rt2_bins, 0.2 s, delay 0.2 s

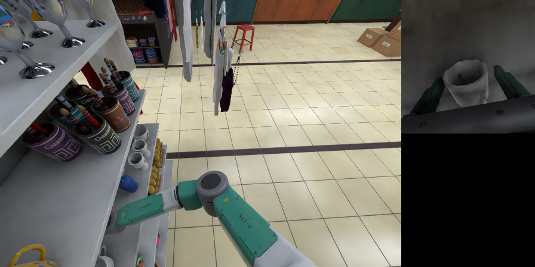R 700 130 857, 90 40 -17, 41 -91 0, 86. Base. Camera 233 -65 1417, 27 -53 -81, -89 -45 0

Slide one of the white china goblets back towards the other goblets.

0 128 128 128 128 128 128 139 128 128 128
